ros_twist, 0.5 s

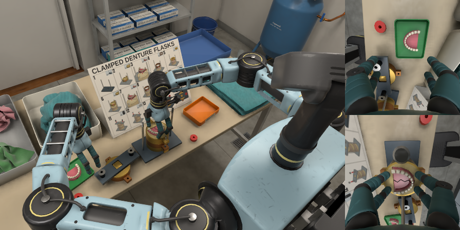R 491 0 109, 0 0 -100, -100 5 0, 49, tips 19 -33 131, 19 33 131, -19 33 131, -19 -33 131. L 538 285 102, -1 -1 -100, 99 14 -1, 100, tips 19 58 131, 19 -58 131, -19 -58 131, -19 58 131. Base. Camera -21 401 900, 50 -46 -74, -62 -78 7

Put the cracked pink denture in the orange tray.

right_twist: {linear: {x: 0.000, y: 0.000, z: 0.000}, angular: {x: 0.00, y: 0.00, z: 0.00}}
right_gripper: {position: 0.050}
right_thumb: {thumb_x: 0.000, thumb_y: 0.000, thumb_z: 0.000}
right_index: {index_x: 0.000, index_y: 0.000, index_z: 0.000}
right_middle: {middle_x: 0.000, middle_y: 0.000, middle_z: 0.000}
right_ring: {ring_x: 0.000, ring_y: 0.000, ring_z: 0.000}
left_twist: {linear: {x: 0.033, y: 0.066, z: -0.069}, angular: {x: 0.01, y: 0.00, z: 0.01}}
left_gripper: {position: 0.100}
left_thumb: {thumb_x: 0.000, thumb_y: 0.000, thumb_z: 0.000}
left_index: {index_x: 0.000, index_y: 0.000, index_z: 0.000}
left_middle: {middle_x: 0.000, middle_y: 0.000, middle_z: 0.000}
left_ring: {ring_x: 0.000, ring_y: 0.000, ring_z: 0.000}
cmd_vel: {linear: {x: 0.000, y: 0.000}, angular: {z: 0.000}}
